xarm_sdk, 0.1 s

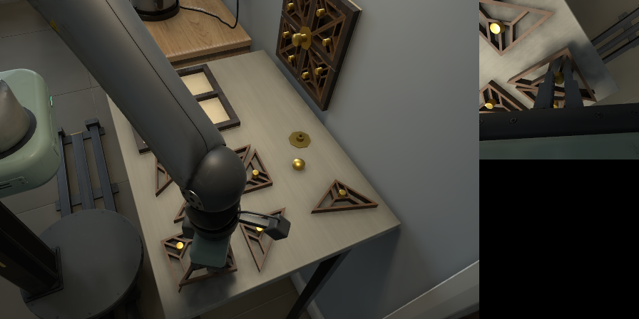R 374 -404 873, 0 0 -100, -53 -85 0, 12. Camera 309 -608 1403, 27 56 -79, 92 -39 4
arm.set_servo_cartesian([374.2, -404.4, 873.5, -180.0, -0.1, -32.1])
arm.set_gripper_position(94)

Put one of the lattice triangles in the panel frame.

arm.set_servo_cartesian([382.3, -371.6, 885.2, -179.4, 0.0, -40.1])
arm.set_gripper_position(0)
